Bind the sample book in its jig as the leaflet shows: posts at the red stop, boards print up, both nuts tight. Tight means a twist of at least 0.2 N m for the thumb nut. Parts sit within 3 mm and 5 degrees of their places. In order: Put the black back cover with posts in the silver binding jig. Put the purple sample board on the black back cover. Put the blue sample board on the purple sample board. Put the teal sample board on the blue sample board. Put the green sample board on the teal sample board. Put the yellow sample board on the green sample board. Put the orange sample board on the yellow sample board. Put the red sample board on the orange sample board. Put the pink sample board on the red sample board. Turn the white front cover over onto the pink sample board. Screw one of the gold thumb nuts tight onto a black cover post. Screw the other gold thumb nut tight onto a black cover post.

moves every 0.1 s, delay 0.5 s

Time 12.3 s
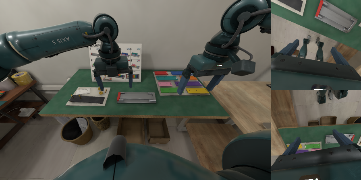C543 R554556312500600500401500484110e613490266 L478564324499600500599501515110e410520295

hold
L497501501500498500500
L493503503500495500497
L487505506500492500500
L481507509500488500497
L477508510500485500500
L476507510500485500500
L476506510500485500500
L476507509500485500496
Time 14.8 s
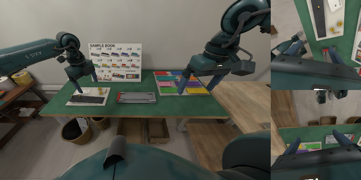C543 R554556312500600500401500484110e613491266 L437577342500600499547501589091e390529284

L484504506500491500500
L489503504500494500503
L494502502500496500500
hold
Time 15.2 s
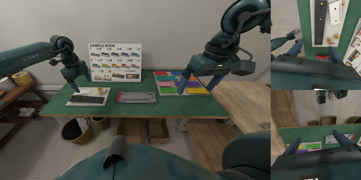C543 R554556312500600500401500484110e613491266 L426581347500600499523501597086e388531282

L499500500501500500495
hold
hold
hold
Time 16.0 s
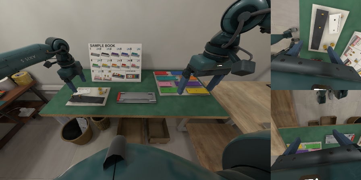C543 R554556312500600500401500484110e613490266 L419583349500600500510500600084e387532281

L492529503500498502500
L493528504500498502500
L493525503500498502500
L494521502500499502500
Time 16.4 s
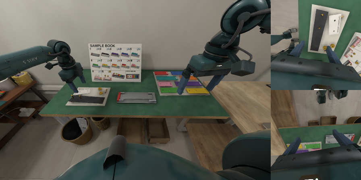C543 R554556312500600500401500484110e613491266 L418586350499600500509500600074e388532282

L495515502
L497510502
L499504501
L500501500
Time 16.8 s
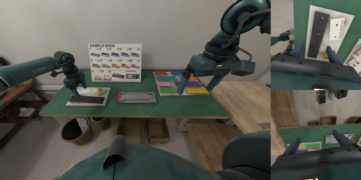C543 R554556312500600500401500484110e613491266 L415599351496600499506501600074e388537282

hold
hold
hold
hold
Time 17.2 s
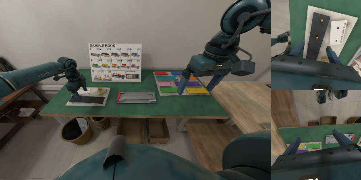C543 R554556312500600500401500484110e613491266 L413605352494600499506501600074e389540283

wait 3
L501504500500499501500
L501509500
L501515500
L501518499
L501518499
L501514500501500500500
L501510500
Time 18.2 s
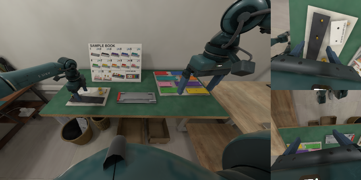C543 R554556312500600500401500484110e613491266 L413606352494600499505501600074e389540283

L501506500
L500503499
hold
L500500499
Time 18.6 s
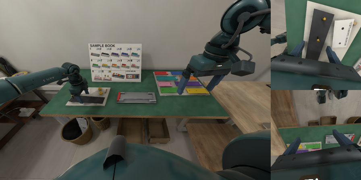C543 R554556312500600500401500484110e613491266 L414613352494600499505501600074e390543284

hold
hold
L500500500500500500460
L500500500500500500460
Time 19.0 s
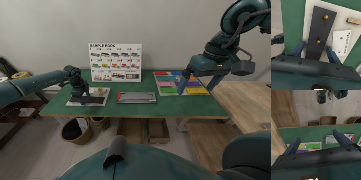C543 R554556312500600500401500484110e613491266 L414616352493600500505500600074e390545284

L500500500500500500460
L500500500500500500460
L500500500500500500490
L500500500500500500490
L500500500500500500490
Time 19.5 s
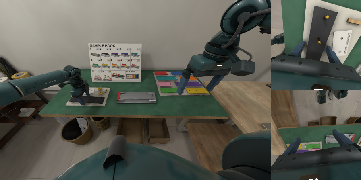C543 R554556312500600500401500484110e613491266 L414616352493600500505500600069e390545283

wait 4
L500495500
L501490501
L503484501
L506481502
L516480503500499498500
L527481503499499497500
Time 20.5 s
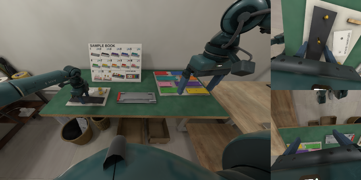C543 R554556312500600500401500484110e613491266 L414616352493600500505500600054e390545283

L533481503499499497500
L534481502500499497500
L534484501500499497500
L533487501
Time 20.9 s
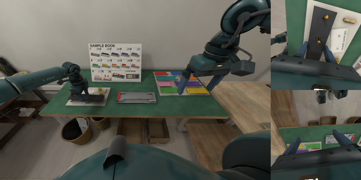C543 R554556312500600500401500484110e613491266 L415610352493600500505500600054e390542284

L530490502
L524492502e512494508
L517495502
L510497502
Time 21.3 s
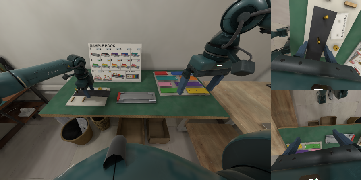C543 R554556312500600500401500484110e613491266 L428601353498600499503501600054e394539287

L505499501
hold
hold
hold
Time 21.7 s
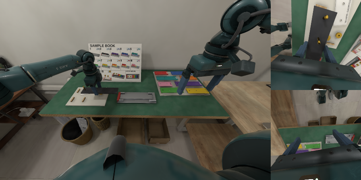C543 R554556312500600500401500484110e613491266 L441597354499600499503501600054e400537292

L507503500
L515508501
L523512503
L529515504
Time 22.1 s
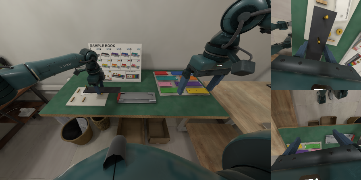C543 R554556312500600500401500484110e613491266 L444596354499600499502501600054e402537293

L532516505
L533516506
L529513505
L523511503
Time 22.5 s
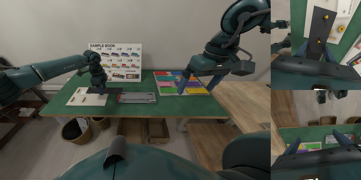C543 R554556312500600500401500484110e613491266 L449598355499600499502501600054e404538294

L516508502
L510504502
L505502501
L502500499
